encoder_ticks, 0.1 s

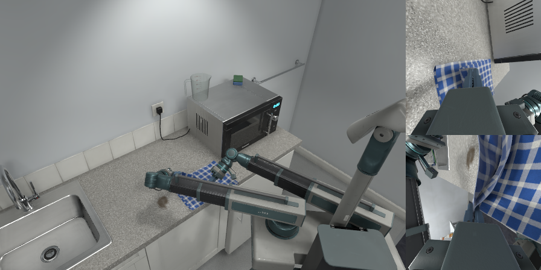R joints -61 129 130 55 -78 10, 222 546 998, -61 57 -56, 39 -40 -83, 3. L joints 81 111 112 55 -105 -24, 324 698 998, 74 -38 -56, 37 -46 80, 1. Torso joints 643. Camera -704 448 2107, 78 9 -62, 12 -99 0
1349,129,130,2677,1160,2161,3,2969,111,112,2670,855,1770,1,643

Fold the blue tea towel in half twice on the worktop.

1364,130,131,2722,1152,2147,0,2966,111,111,2714,853,1778,0,643
